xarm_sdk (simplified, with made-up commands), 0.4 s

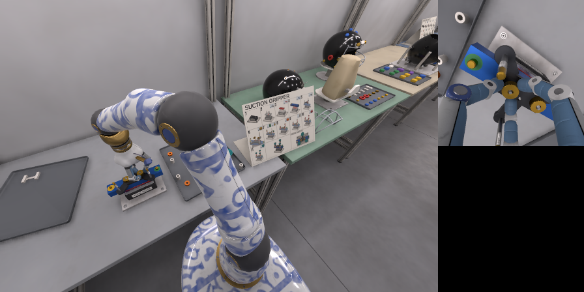R 478 201 119, 0 0 -100, -9 100 0, 23, tips 0 -20 146, 16 9 146, -17 10 146. Base. Head -30 47. Camera 9 111 657, 59 -34 -73, -50 -87 0
arm.set_servo_cartesian([477.8, 200.6, 119.3, 180.0, 0.0, -174.8])
arm.set_gripper_position(140)
arm.move_thumb(0.0, -20.3, 146.4)
arm.move_index(16.4, 9.3, 145.8)
arm.move_middle(-17.5, 9.8, 146.3)
base.move(0.0, 0.0, 0.0)
head.move(-30.0, 46.9)

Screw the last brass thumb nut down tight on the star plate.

arm.set_servo_cartesian([477.8, 200.6, 119.2, 180.0, -0.1, -130.4])
arm.set_gripper_position(137)
arm.move_thumb(0.0, -18.4, 146.7)
arm.move_index(15.9, 9.2, 146.6)
arm.move_middle(-16.7, 9.8, 146.5)
